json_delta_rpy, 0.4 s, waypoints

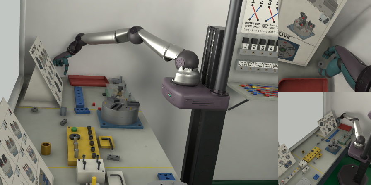R 639 -509 48, 0 0 -100, 95 -30 0, 44, tips 15 17 125, 23 76 125, 6 76 126, -10 40 66, -22 39 60. Base. Camera 741 1627 631, -26 -92 -30, -97 23 11

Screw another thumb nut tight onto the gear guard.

{"arm": {"position": {"x": 1.5, "y": -6.3, "z": -32.7}, "grip": 0.46, "thumb": {"thumb_x": 0.1, "thumb_y": 0.1, "thumb_z": 0.0}, "index": {"index_x": 0.3, "index_y": 0.4, "index_z": 0.5}, "middle": {"middle_x": 0.4, "middle_y": 0.4, "middle_z": 0.5}, "ring": {"ring_x": 0.0, "ring_y": 0.0, "ring_z": 0.1}, "little": {"little_x": 0.1, "little_y": 0.0, "little_z": 0.0}}}
